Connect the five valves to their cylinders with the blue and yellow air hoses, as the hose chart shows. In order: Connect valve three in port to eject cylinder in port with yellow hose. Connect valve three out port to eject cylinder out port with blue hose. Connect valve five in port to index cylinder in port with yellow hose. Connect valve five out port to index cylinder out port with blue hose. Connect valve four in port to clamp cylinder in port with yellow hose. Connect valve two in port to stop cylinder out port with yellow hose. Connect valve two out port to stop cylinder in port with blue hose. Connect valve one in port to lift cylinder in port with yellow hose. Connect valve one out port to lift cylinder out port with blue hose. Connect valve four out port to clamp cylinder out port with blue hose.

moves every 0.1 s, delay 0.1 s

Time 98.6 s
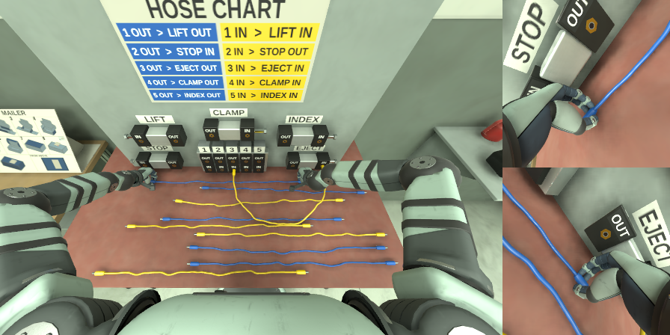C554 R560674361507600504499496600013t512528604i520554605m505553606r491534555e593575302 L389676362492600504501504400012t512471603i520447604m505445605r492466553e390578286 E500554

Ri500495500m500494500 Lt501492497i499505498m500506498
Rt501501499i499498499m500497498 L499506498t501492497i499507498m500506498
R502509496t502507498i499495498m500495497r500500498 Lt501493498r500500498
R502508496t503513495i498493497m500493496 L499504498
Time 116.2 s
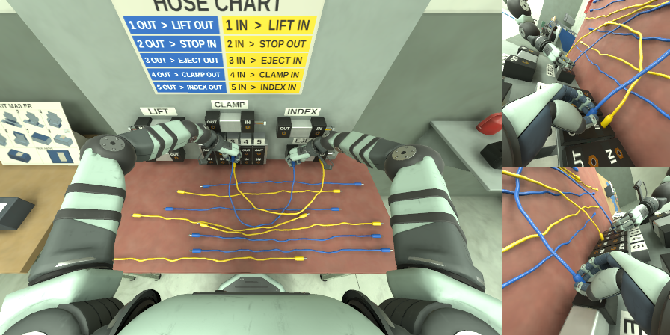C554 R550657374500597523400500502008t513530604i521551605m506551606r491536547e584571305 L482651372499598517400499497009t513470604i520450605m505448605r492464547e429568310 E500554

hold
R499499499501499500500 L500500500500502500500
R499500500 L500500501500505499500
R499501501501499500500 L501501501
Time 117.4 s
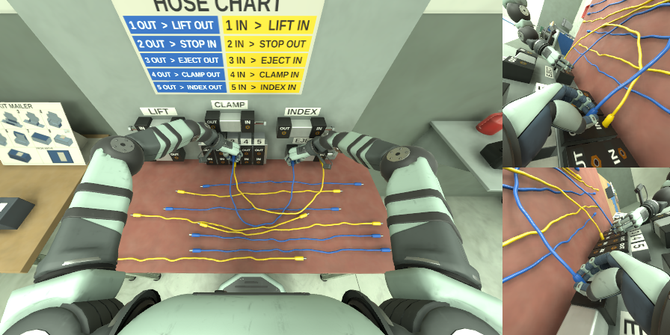C554 R550658375500597525400500501008t513530604i521551605m506551606r491536547e583573306 L482652374500598517400499502008t513470603i520450605m505448606r492464547e433570311 E500554

R500497500502500500500t505526487i497488495m498485492 L499498500501501500500t502480491i498512495m500507496
R500496501503501500500i497487495 L499497500502502500500t503477490i498514495m500509496
R501496502503501500500t504526487m500486493 L499497501503502499500t503475488i498515494m499510496
R501496503 L499497502
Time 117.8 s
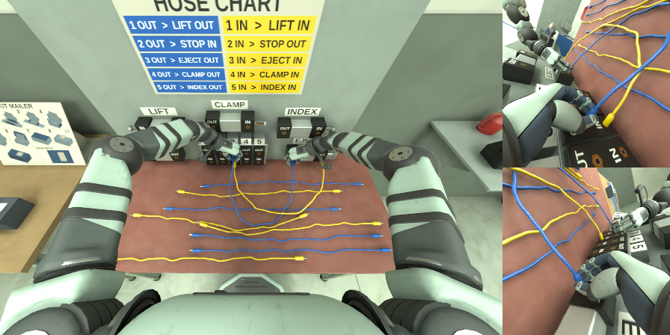C554 R550657376500596527400500501008t514531604i521551605m504550606r491536547e584572306 L482651374500598520400500504008t513469603i520449605m505448605r492464547e432570311 E500554

R501496504503501500500 L499497504503500500500i498516493m499510495
R501497505505501500500 L500498505504500500500m500511495
R502498505 L500498505504500500500
R502498506503500500500 L499498505504499500500t502475488i495515495m499514493
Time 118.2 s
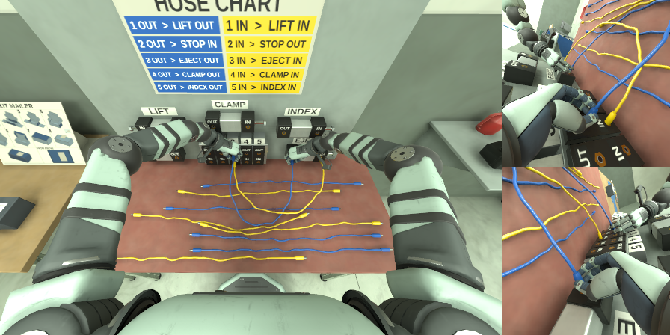C554 R550657377500595530400500501007t515531603i521552606m504550605r491536547e584572306 L482651376501597523400500504007t514469603i522450605m505449605r492464547e432570312 E500554

R502498506504500500500t501524488i496484494 L499498506
R501499505
R501499504500501499500 L499498504500500500500
R501499502498501499500 L499499503499500500500
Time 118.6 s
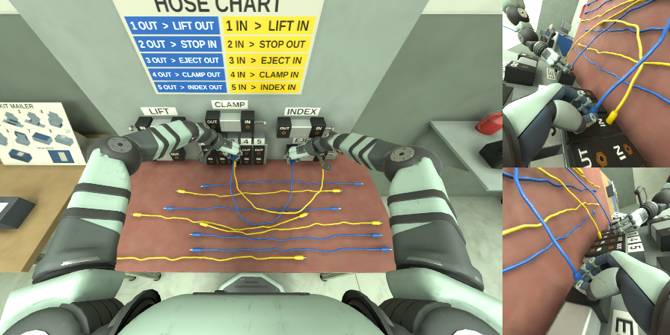C554 R549657378500594533400500500007t515532603i521552606m504550605r491536547e584573307 L482651377501597524400500504007t514468603i519449606m504449605r492464547e432570312 E500554

Rt499524488
hold
hold
R502499500t499513495i499492497m500493497 L499499501t501487495i499509497m501507497
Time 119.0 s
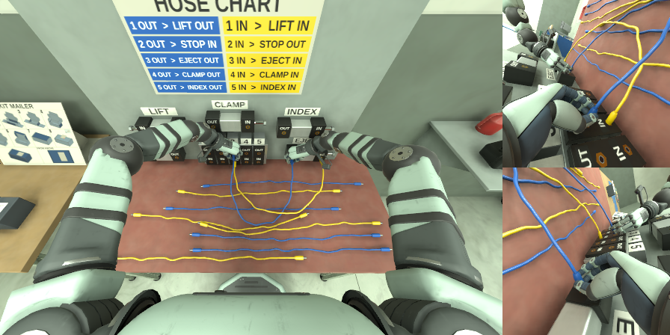C554 R549657378500595531400500501007t515532603i520552606m504550605r491536547e584572306 L482651376501597523400500505007t514468603i519449606m504449605r492464547e432570312 E500554

R501499499t501500500i500499500m500499500 L499499499t501500500i500501500m500501500
R501500498501501500500t501499500i500501500m500501500 L499499498503498500500t500501500i500499500m500499500
R501500497502501500500 L498500498505498500500
R500501496503500500500t500500499i500501500 L498501497507498499500t500500499i499499500m500499500
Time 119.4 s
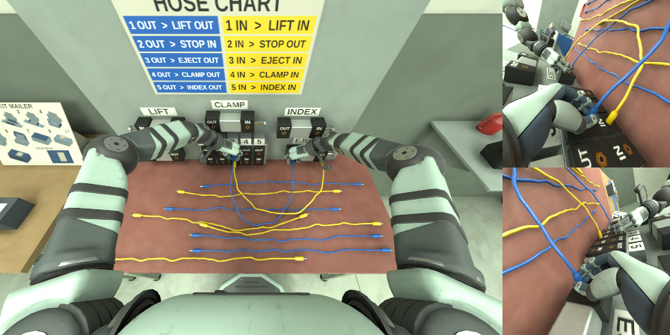C554 R550657376501595532400500502011t515529604i521554606m504552606r491536547e585571305 L482651375500596527400499503011t514470604i520447606m504447606r492464547e429569310 E500554

R500502495503500500500i500501500m500500499 L499501497508498499500t500501500i499499500
R500502495502501500500t500497500i500504500m500503500 L499501498506498500500t500503500i499497499m499497499
R499501496t500497500m500503500 L499501498504499500500t500503500i500496499m499497499e496504500
R499500498501500500500i500502500m500503500 Li500498500m499497499e498505500
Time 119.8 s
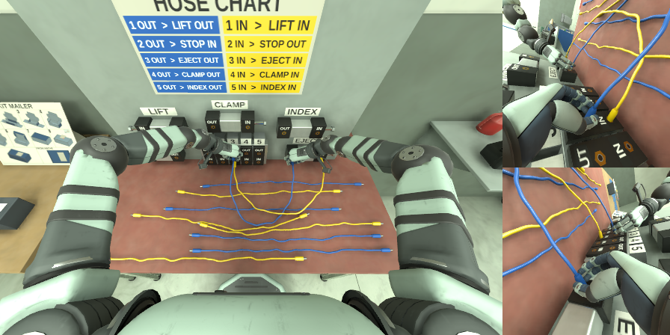C554 R550658375501594535400500502015t515528603i521556606m504554606r491536547e587571304 L482652375500594535400500501015t514472603i519445606m503445605r492464547e426568309 E500554

Ri500499500m500501500r500499502 Li500499500m500499500r500501501
Rt499498501i499498500m501500500r500499504 Lt499502501i501501500m501501501r500501504
Rr500498505 Lt499502501m502502501r500501504
R500499498t498498501r500499505 Lt499502501i501501500r500501505
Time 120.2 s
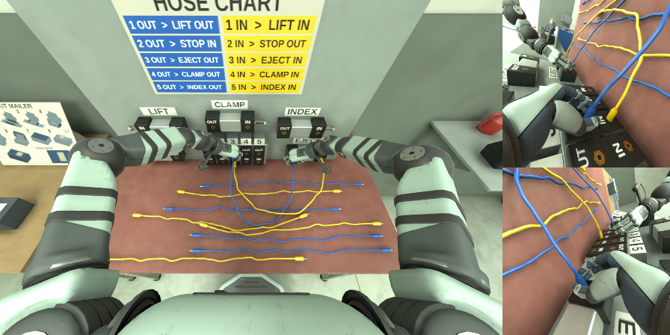C554 R550658375501593536400500502018t514525604i520556606m505555606r491534551e587570304 L482652375500593536400500501019t513475604i520444606m504444606r492465550e424569309 E500554

Rr500499504 Lr500501504
Rt499501500i500495499m501497499r500500503 Lt500499500i500503499m501503499r500501504
R499500499t500505500i500493500m500495500r500500502 L501498499t500495500i500506500m500506500
R498500498499499500500i500494500m500495500 L502498498499501500500
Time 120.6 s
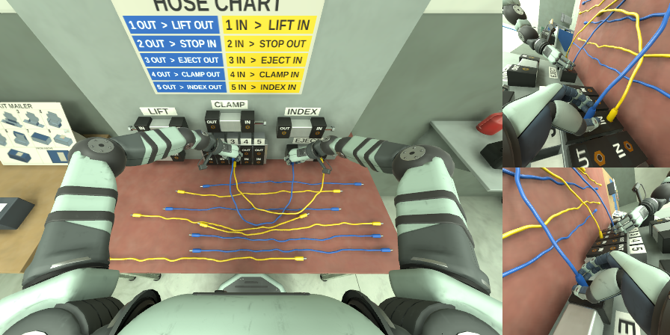C554 R550658375501593536400500502016t513524604i520553606m505554605r491534555e587570304 L482652375500593536400500501017t513475604i520446605m505446605r492466555e424569309 E500554

Rt500504500i500499500m500495500 L501498498t500496500i500505500m500499500
Rt500499500i500501499 Lt500501500i500506500m500498499
Rt501511497i499492498m500495498r500500499 Lt500498499i500503499m500503498
Rt503525489i497485495m499489494r500500498 Lt501482493i498509496m500511496r500500499
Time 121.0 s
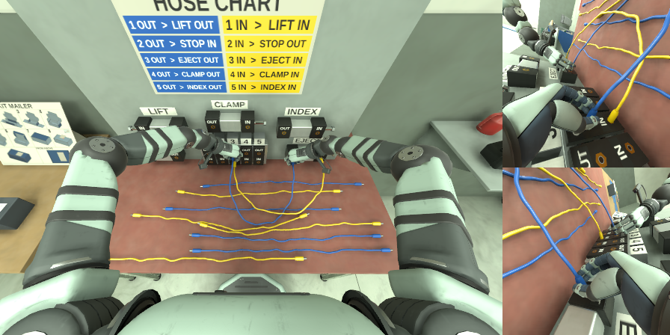C554 R549658375500594535400500501012t513526605i520551605m505550606r491534555e587571304 L483651375501594535400500502012t513474605i520451606m505447605r492466555e425569309 E500554

Rt505536480i496480491m499483490r500500497 Lt503470487i497513494m499516494r500500497
R500499499t505535480m499483490 Lm499513494
R500498499t505535480i496480490m500482490r500500498 Lr500500498
R501497500r500500498 L499498500t504473487i497514494m500514493r500500498
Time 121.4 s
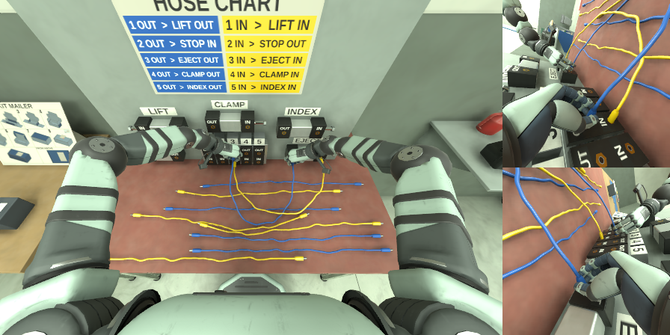C554 R549658375500594535400500501007t512530604i520548605m504549605r491534552e587571304 L483651375501594535400500502007t512471604i520452605m504450605r492466553e425569309 E500554

R501497501r500500498 L499498501t504472486r500500498
R501496502501499500500r500500498 L498498502500501500500t504471485i497515493r500500498
R501497503501498500500 L498499503500502500500t505468483i497517492m499516492r500500498
R501498505500498500500r500501498 L498499505500502500500t505466480i497519491m499518490r500500498
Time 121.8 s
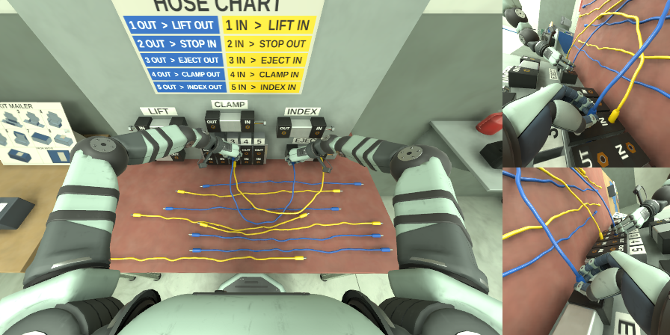C554 R550658376500594535400500499007t512530604i521548605m505550605r491534550e586571305 L483651375501594535400500504007t513470604i518451605m505450605r492466550e426569310 E500554

R501498505 Li498520490r500500498
Lr500499498
Rr500501499 Lt503467481
Lt504465480i494519491m500519490
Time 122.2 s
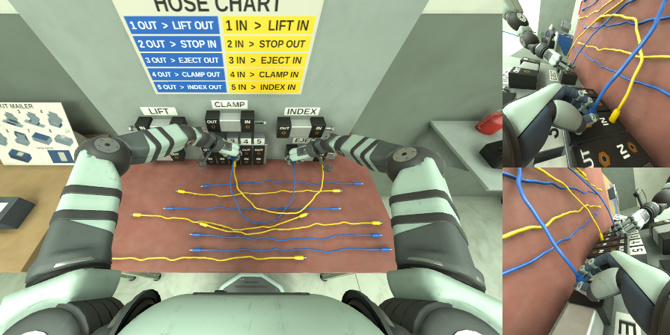C554 R550658376499594534400500498007t513530604i521548605m505550605r491535548e585572306 L482651376502594534400500505006t514470604i522452605m504450605r492466548e427569311 E500554

hold
L498500503501500500500t504465479r500499499
R500497505 L497501504
R500497506 L496501505500501500500
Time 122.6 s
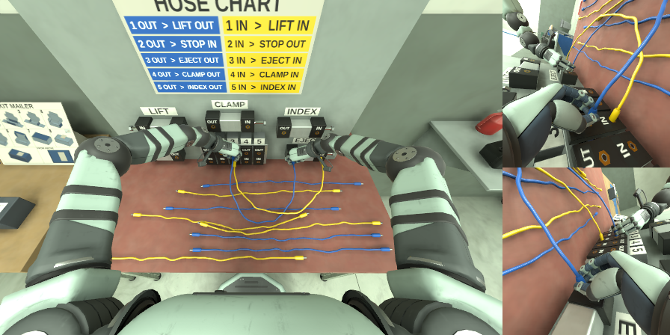C554 R550658377499594534400500498007t513530604i521548605m505550605r491536548e585572306 L482651377502594535400500505006t515470604i524452605m506450605r492465547e427569311 E500554

R500497507 L496501506
R501497508 L496501507501501501500
L496501508
R501497508 L496501508
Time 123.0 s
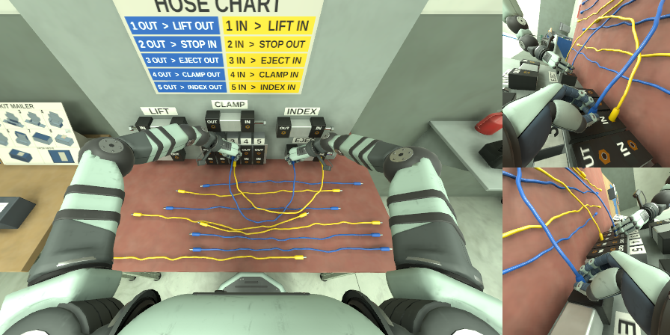C554 R550658378499594534400500498007t513530604i521548605m505550605r491536548e584573307 L482651378503594534400500508006t515470604i524452605m506450605r492464547e428570312 E500554

L496501508
hold
hold
R500497509 L497501509
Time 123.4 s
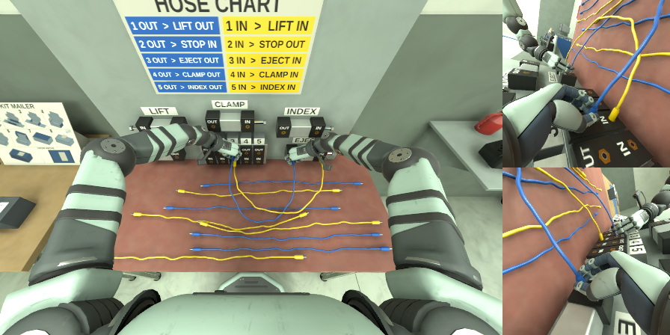C554 R550658378499594533400500498007t513530604i521548605m505550605r491536548e584574307 L482651378503594534400500508006t515470604i524452605m506450605r492464547e428570312 E500554

R500497510 L497501509501498500500
R501496511t505534481i494479490r500501499 L496501510
R501496512502500500500 L496501511
L496502511
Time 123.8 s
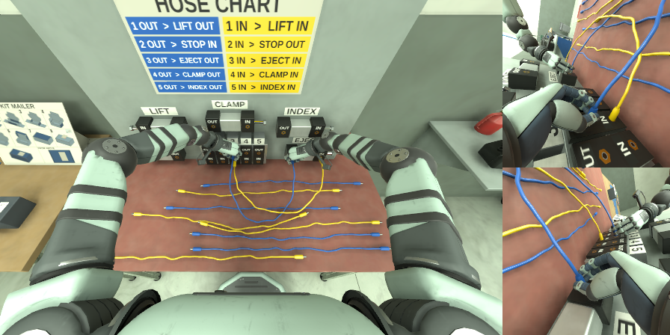C554 R550658379499594533400500497007t515530604i522549606m505550605r491536547e583574308 L482651379503594534400500508006t516470604i524452605m507450605r492464547e429571313 E500554

R502497512t503534480i494480490 L495502511
hold
hold
hold
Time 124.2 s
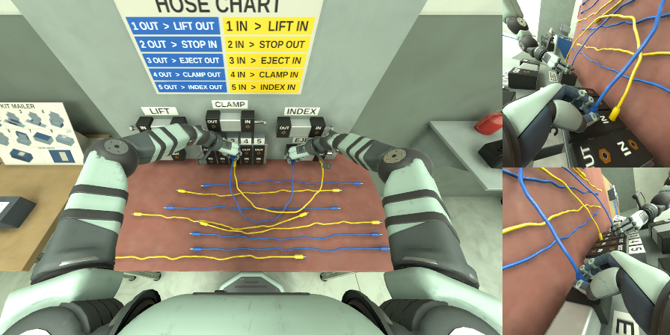C554 R550657380499594534400500497006t516531604i521549606m505550605r491536547e582575308 L482651379503594534400500508006t516470604i524451605m507450605r492464547e429571313 E500554

L495501511
hold
R501498506
R501499503 L496502512
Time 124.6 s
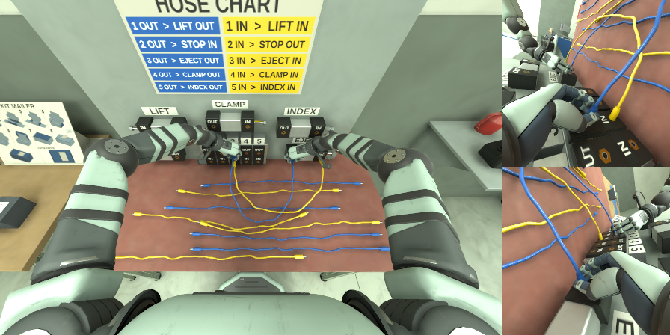C554 R550657380499594534400500497006t516531604i521549606m505550605r491536547e582575308 L482651379503594534400500508006t516469604i524451605m507450605r492464547e429571313 E500554

R500499501 L495502513
R500499499
R500499498
R499500498 L494501510
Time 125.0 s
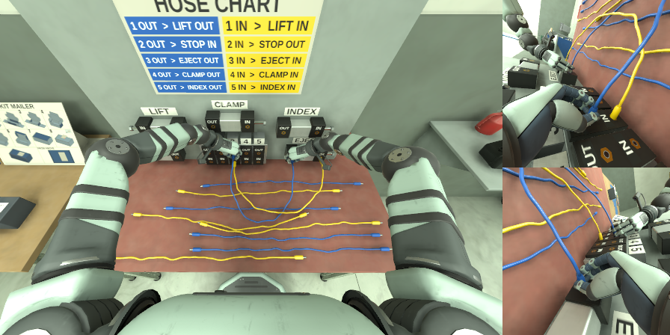C554 R549657378499594535400500497006t514531604i521549606m505550605r491536547e584573307 L482651379503594534400500508006t517469604i524451606m507450605r492464547e430571312 E500554

hold
hold
L495501505
L496499500
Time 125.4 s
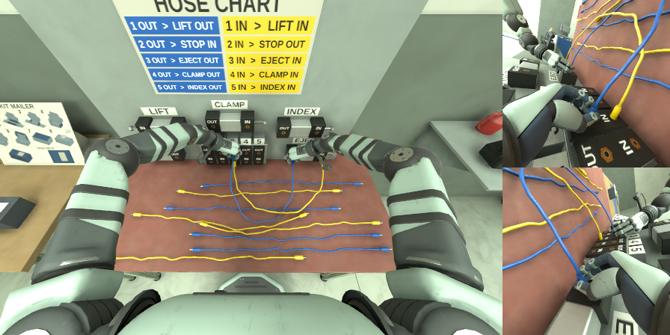C554 R549657378499593536400500498006t514531604i521548606m505550605r491536547e584573307 L482651379503594534400500508006t517469604i524451606m506450605r492464547e430571312 E500554

L498499497
R500499498500500500500 L499498493
L499498492
L500498492
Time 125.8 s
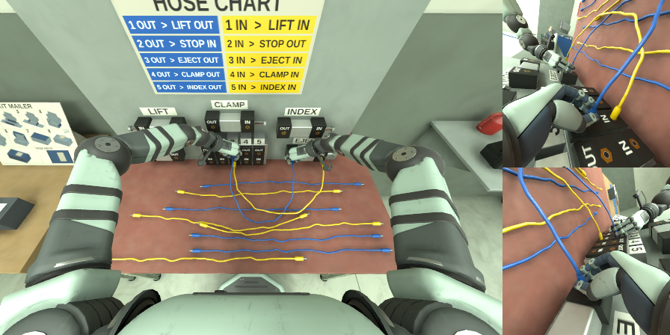C555 R550658376499594535400500497006t514531604i521549606m505550605r491536547e585572305 L482651376502593536400500507006t514469604i524452605m506450605r492464547e427569309 E500554

hold
hold
Rt504526487i496485494m500486493 L501499495t505465480
Rt501510497i499495499m500495498 L501499497t503474488i494514494m498515493r500500502
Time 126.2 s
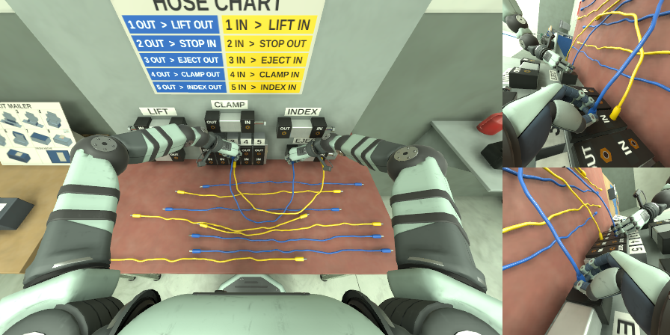C555 R550657376499594535400500497006t514531604i521549606m505550605r491536547e585571304 L482650376502593536400500506006t513469604i524452605m506450606r492464547e426568309 E500554

R500497497t500499500i501500500m499500500 L501498497t501493497i496502498m499503497r500501504
R499496497m499500500 L500496496t500506501i497493500m501495500r500503506
R499492494t500500499i500500499m500500499e503499499 L500491494t500508501i498492500m501494500r500502506
R500487490t500500499i499501499m500501499 L500486490t500508500i499493500m501494500r500500505
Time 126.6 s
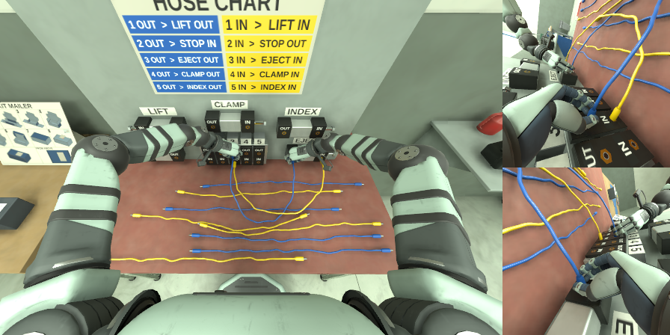C555 R550656375499594535400500498011t514528604i521551606m505552606r491536547e587570303 L482649375502594535400500507015t513474604i521447605m505446605r492467553e426567309 E500554

R500480484t500499499i499503499m500503499 L499481484t500505500i499496500m500497500e487490495
R500479480t500494500i500507500m500506500r500499502 L496480480t500501500i500499500
R500487481499504501500t499494501i500505500m500504500r500498505 L485487481499495499500m500501500
R501497483498508501500t499496501r500498505 L472497484498490498500i500501500
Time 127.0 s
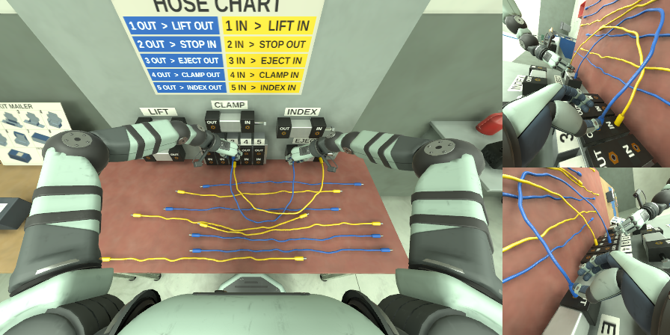C554 R550649370499594535400499498018t514525603i521555605m505556605r491536548e592564301 L481642369502593535400500506023t513478604i520443605m505443605r492466555e420563307 E500554

R501501484498510501500m501500500r500499505 L463501485498487498500
R501501483498512502500i499500500r500499504 L459501483498485498500
R501502481497513502500 L457500481498484498500
R502501480497513502500 L458500481498484498500
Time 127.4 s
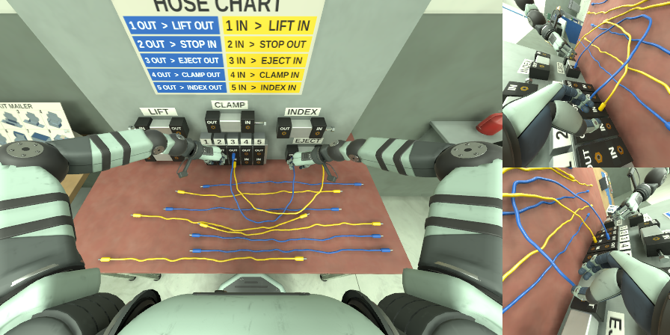C554 R551650361503595531402497518021t513522604i520556605m506556605r492534555e600560295 L462643361497595532402503481021t513478605i520444605m505444605r492466556e401560296 E500554

R502501482498513502500r500500501 L461500483497484497500e472504474
R502502484498513502500 L465500485497484497500e476505475
R502501487497513502500 L470501487498485498500e481505478
R501500489497512502500 L473501489498485498500
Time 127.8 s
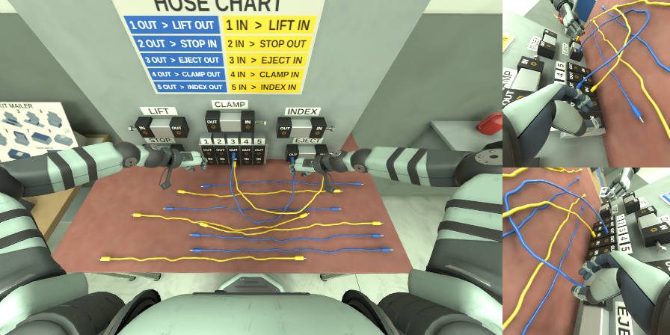C554 R552651355505596527407495535021t513522604i520556605m506556605r492534555e604560292 L448643356494596528408506460021t513478605i520444605m505444605r492466556e392561287 E500554

R501500490498512501500 L477500491498484498500
R501501491498512501500 L481499491498484498500
R501501493498511502500 L484499492498485498500
R501500493498510502500 L487500494498487499500
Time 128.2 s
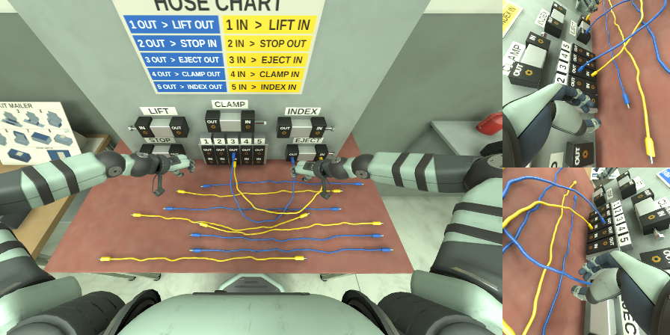C554 R552651352508597523415495552021t513522604i520556605m506556605r491534555e607560290 L438643352491597523421507439021t513478605i520444605m505444605r492466556e386562278 E500554

R501500495499507501500 L490500495498491499500
R501500497499505500500 L493499496499494499500
R500500497e501504500
Re501504500 L499499499500499500500
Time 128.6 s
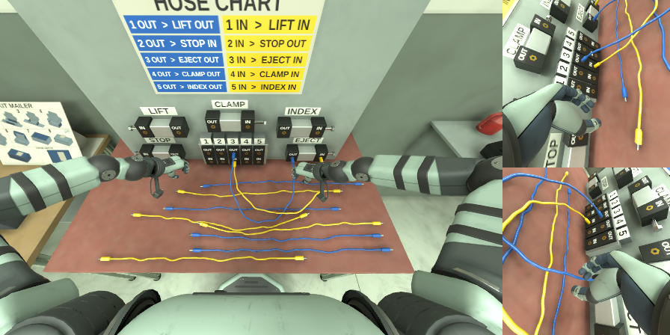C554 R552652350509598520421495561021t513522604i520556605m506556605r491534555e608560289 L434643350490598519429507430021t513478605i520444605m505444605r492466556e383563275 E500554

hold
R501500499
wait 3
R501499499
hold
hold
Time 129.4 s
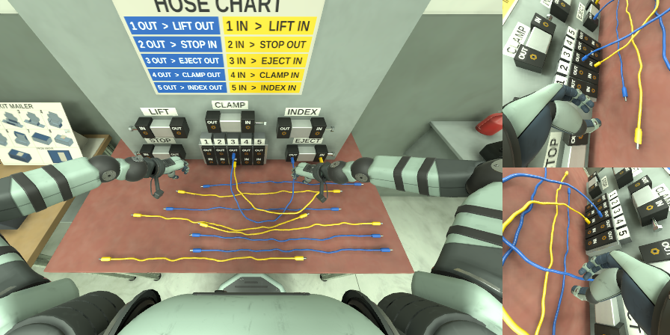C554 R552652350509598520421495561021t513522604i520556605m506556605r491534555e608562288 L434644350490598519430507429021t513478605i520444605m505444605r492466556e383563275 E500554

hold
B496500500
B486500500
B476500500
B475500500
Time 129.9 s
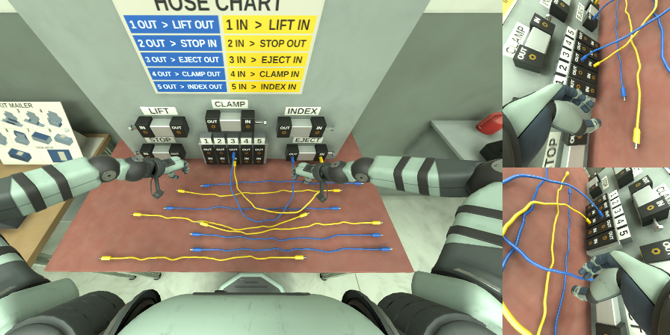C555 R552653349509598519421495561021t513522604i520556605m506556605r491534555e609561284 L434644349490598519430506429021t513478605i520444605m505444605r492466556e383563270 E500554

B485500500
hold
hold
hold
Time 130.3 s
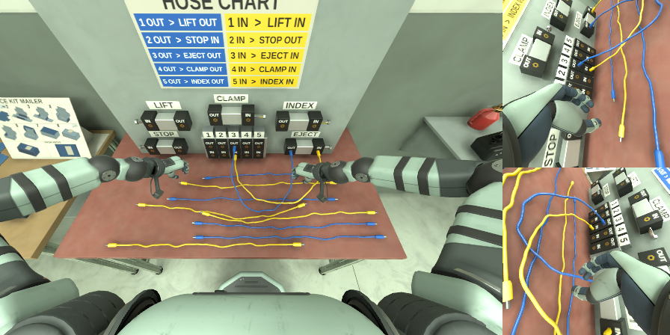C554 R552651352509597520421494561021t513522604i520556605m506556605r491534555e608562292 L434643352490597520430507429021t513478605i520444605m505444605r492466556e384563279 E500554

hold
hold
hold
hold
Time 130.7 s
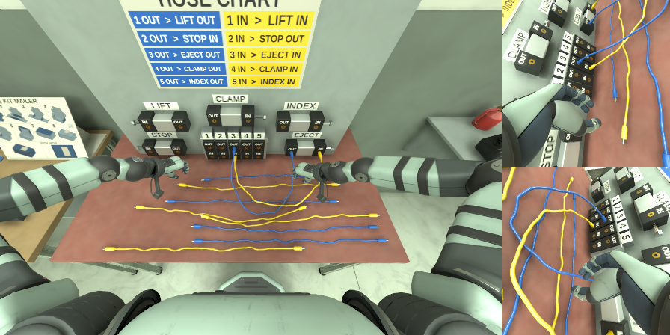C554 R552652350509598520421495561021t513522604i520556605m506556605r491534555e609561288 L434643350490598519430507429021t513478605i520444605m505444605r492466556e383563274 E500554

R500501501
hold
L500500500
R501499495500502500500 L493501495500497500500
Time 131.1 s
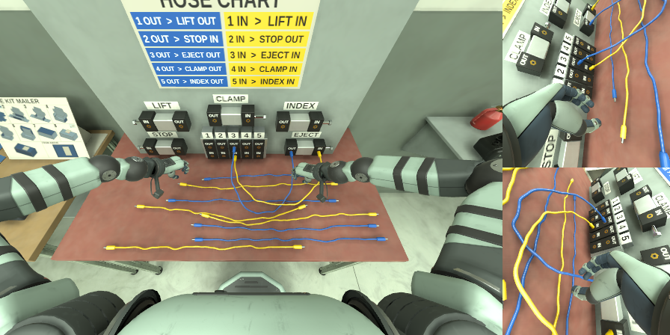C554 R552652350509598519421495561021t513522604i520556605m506556605r491534555e608562288 L434644350490598519430507429021t513478605i520444605m505444605r492466556e384563275 E500554

R502499490500505501500 L483503490500494499500
R501500488499508501500 L476505488499491498500
R501501488498510501500 L472506488498487498500
R502501489497511502500 L471507489498485498500
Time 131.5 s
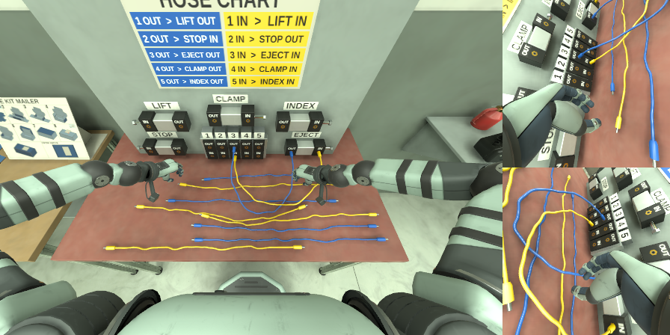C554 R553653347509598517427495568021t513522604i520556605m506556605r491534555e610562287 L425646347490598517438507422021t513478605i520444605m505444605r492466556e380565268 E500554

R502502489497512502500 L473508489498485498500
R502502488498513502500 L472508488497484498500
R502502486498513502500 L468508487497484498500
R503502484497513502500 L463509485498484498500
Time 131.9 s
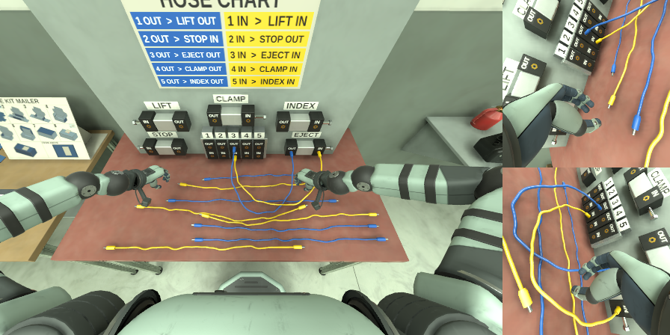C554 R553654341509599512441496581021t513522604i520556605m506556605r491534555e611562285 L412649342490599510459505409021t513478605i520444605m505444605r492466556e377568259 E500554

R503502483498513502500 L460510483498484498500
R503503482498512501500 L458512483498485498500
R503506482498511501500 L459514483498486498500
R502513485498509501500 L466519486498488499500
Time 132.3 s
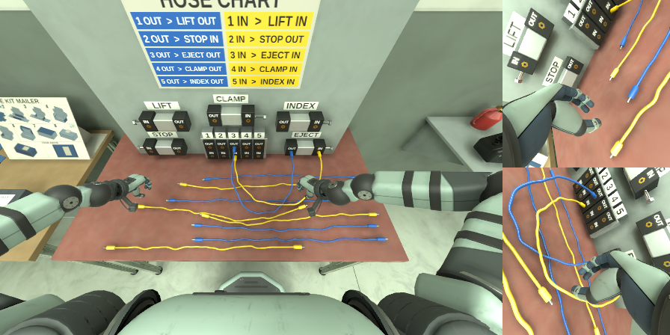C554 R554655335508599507456497590021t513522604i520556605m506556605r491534555e612563284 L397654336491599505479503402021t513478605i520444605m505444605r492466556e375571252 E500554

R502520490498506501500 L476524490499492499500
R502521495499503501500e499516503 L488523495500496500500
R501519498 L496519498500498500500
R501512499 L500511499
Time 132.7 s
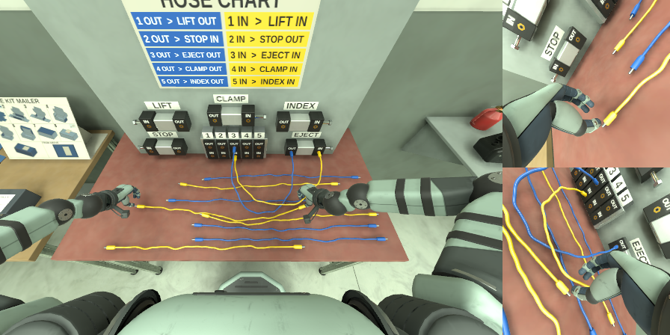C554 R555662331507600504465499594021t513522604i520556605m506556605r491534555e612568285 L386664332492600502492502400021t513478605i520444605m505444605r492466556e375572251 E500554

hold
L501500498
hold
hold
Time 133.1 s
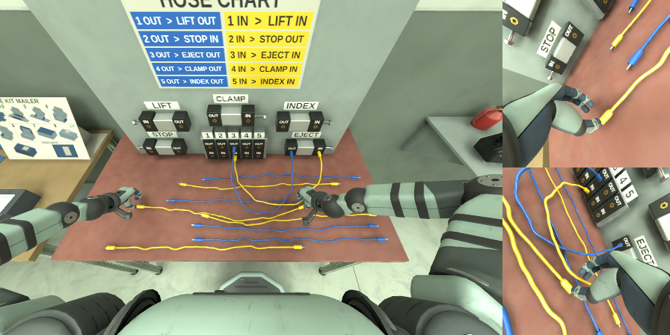C554 R555665330507600504465499594021t513522604i520556605m506556605r491534555e611570286 L385667331493600502493502400021t513478605i520444605m505444605r492466556e376572253 E500554

R501506498500501500500 L503504498
R501513496 L504511496501499500500
R501517496500501500500 L504516496502499500500
R501518497 L503518497
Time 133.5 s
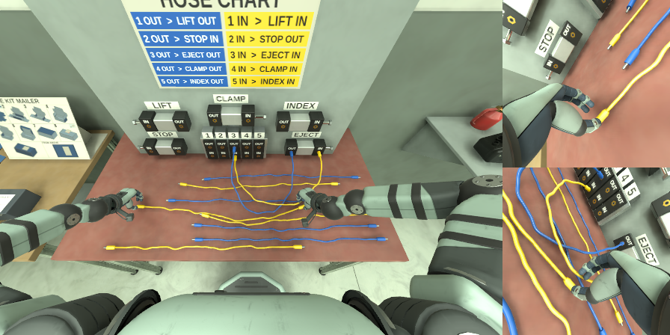C554 R555668330507600504466499594021t513522604i520556605m506556605r491534555e611572287 L386669331493600503493502400021t513478605i520444605m505444605r492466556e376573255 E500554

R501516498 L502516498
R500513499 L501512499
R501509497500500500500 L501507499
Rm500502501 Lt501499500
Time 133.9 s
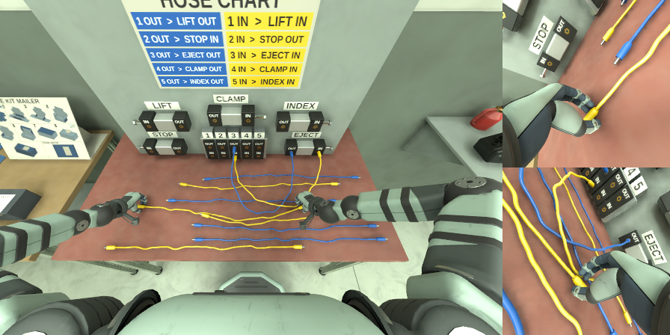C554 R555674331507600505467497594019t513522604i519554604m505555604r491534555e609576289 L387675331493600504493504400022t512478604i520444605m505444605r492466556e377574261 E500554

Ri501503501
Ri501503502 Lt503500500
Rm500502501
Ri502504502 L499506498499500500500t503499501
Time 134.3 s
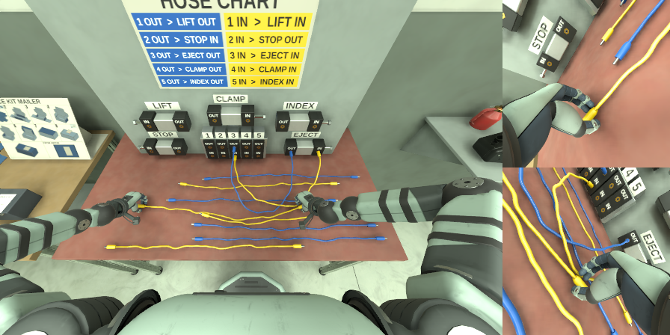C554 R554674331506600506467496594020t513522604i519554604m505555604r491534555e608576290 L387676332493600504493503400022t511478604i520444605m505444605r492466556e377574262 E500554

Rm500502502 L499506499497500501500t504499501
Ri502505502 L499506499t503501501
R501509497m500503501 Lt502496500i500502500m500502500r500500499
Lt502491498i500504499m500504499r500500497
